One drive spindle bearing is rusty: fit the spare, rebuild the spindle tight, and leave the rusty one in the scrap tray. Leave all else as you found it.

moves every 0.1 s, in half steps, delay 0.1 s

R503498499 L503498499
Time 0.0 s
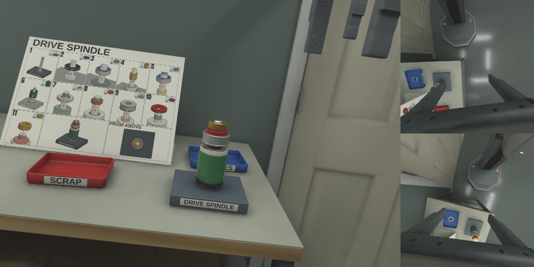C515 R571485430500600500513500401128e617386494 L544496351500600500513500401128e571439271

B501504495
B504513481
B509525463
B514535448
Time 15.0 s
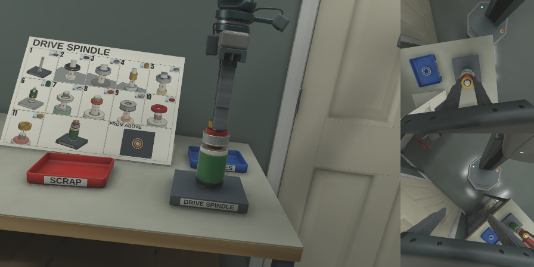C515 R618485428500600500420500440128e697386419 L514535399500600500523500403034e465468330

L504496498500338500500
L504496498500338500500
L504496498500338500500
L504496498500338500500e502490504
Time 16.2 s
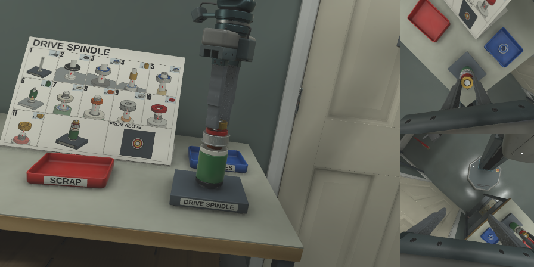C515 R618485428500600500420500440128e697386418 L513535400500600500533500594034e466464329

L505496499500340500500
L505496499500368500500
L505496499500414500500
L505496499500456500500
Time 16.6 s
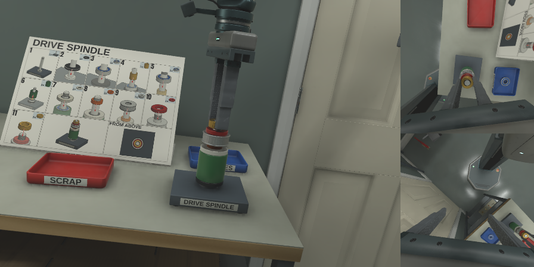C515 R618485428500600500420500440128e697386419 L513535399500600500457500590034e466463329

hold
hold
hold
hold
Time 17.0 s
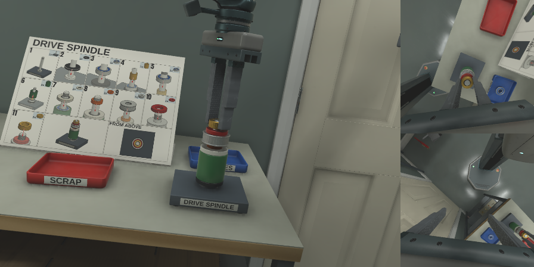C515 R618485428500600500420500440128e697386419 L513535399500600500446500584034e466463329

L503498499
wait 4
L501498498
hold
hold
hold
L504498498500544500515
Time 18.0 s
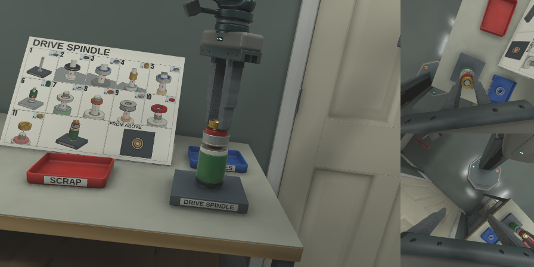C515 R618485428500600500420500440128e697386419 L513535399500600500446500584034e466463329

L505498499500588500510
L505498499500628500500
L504498500500646500500e501506505
L503498499500654500500
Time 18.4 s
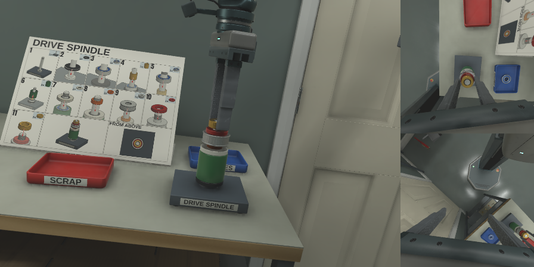C515 R618485428500600500420500440128e697386419 L514535399500600500497500600044e466464330

L501498498500658500500
L501498498500660500500
L501498498500662500500
L501498498500662500500e498508499
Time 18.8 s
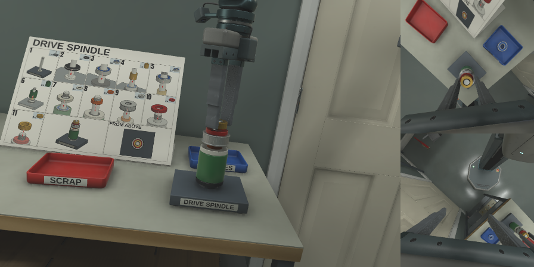C515 R618485428500600500420500440128e697386419 L514535399500600500572500569044e466465330

L501498498500662500500
L501498498500660500500
L501498498500660500500
L501500498500660500500e498508499
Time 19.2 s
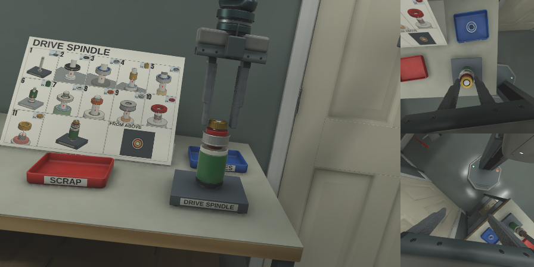C515 R618485428500600500420500440128e697386419 L514535400500600500600500491044e466467330

L499500497498660499500
L499498497498662499500
L501498498498662499500
L501498498501662498500e500508500
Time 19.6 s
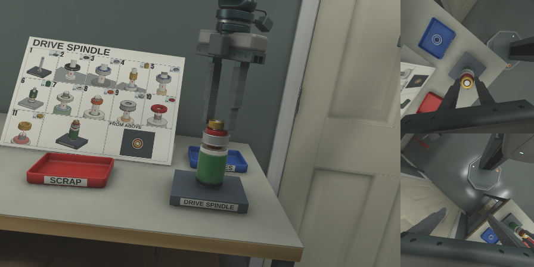C515 R618485428500600500420500440128e697386419 L514535399500600499558500419044e465468330

L501498498501660498500
L501498498500660500500
L501498498500660500500
L503498499500662500500e501506505
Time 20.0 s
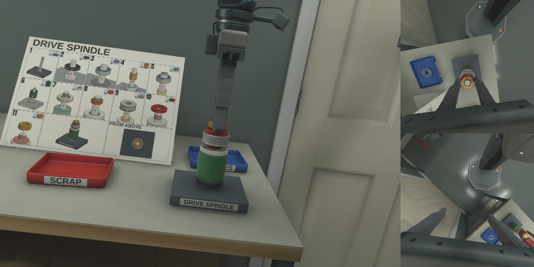C515 R618485428500600500420500440128e697386419 L514535399500600500477500403044e465469330

L501498498500662500500
L501498498500662500500
L501498498500660500500
L501500498500660500460e501508503
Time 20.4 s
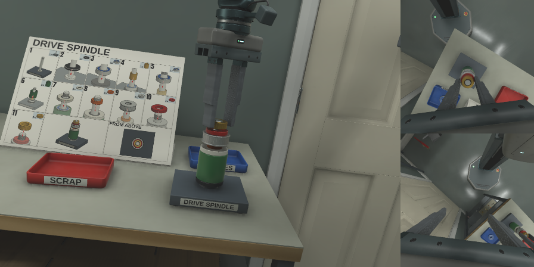C515 R618485428500600500420500440128e697386419 L514535400500600500411500454044e465470330

L501500498500602500460
L502498497500510500460
L504498498500424500490
L504498498500370500490e500494500
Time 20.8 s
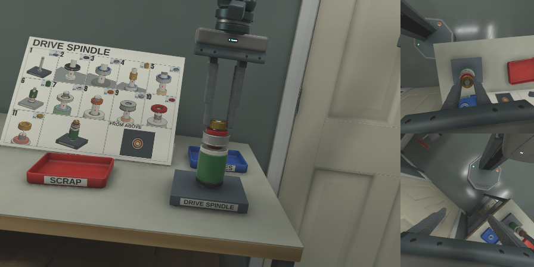C515 R618485428500600500420500440128e697386419 L513535399500600500402500480034e465470330

L504498498500348500490
L504498498500340500500
L504498498500338500500e500494500
L504498498500336500500
